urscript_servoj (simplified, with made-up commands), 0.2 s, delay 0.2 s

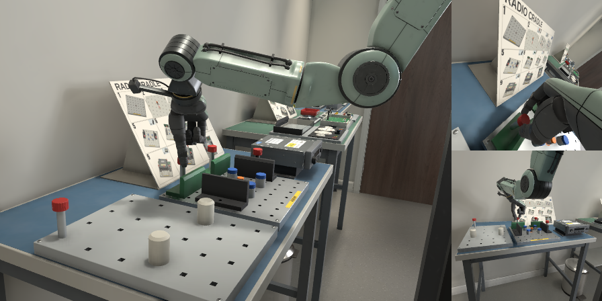R joints 37 20 80 -37 -95 79, 444 -419 922, -2 2 -100, -51 -86 0, 9, tips 15 36 149, 26 73 150, 8 54 83, -13 50 74. Torso joints 789. Base. Camera 737 384 1157, -44 -87 -24, -90 44 5
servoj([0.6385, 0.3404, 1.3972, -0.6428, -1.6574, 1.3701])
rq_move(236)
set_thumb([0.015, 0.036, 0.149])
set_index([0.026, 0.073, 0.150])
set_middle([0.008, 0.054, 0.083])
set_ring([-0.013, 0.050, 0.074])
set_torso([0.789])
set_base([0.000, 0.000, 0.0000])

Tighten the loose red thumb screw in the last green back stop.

servoj([0.6384, 0.3426, 1.3954, -0.6420, -1.6581, 1.3705])
rq_move(231)
set_thumb([0.022, 0.032, 0.149])
set_index([0.021, 0.077, 0.150])
set_ring([-0.013, 0.050, 0.075])
set_base([0.000, 0.000, -0.0001])
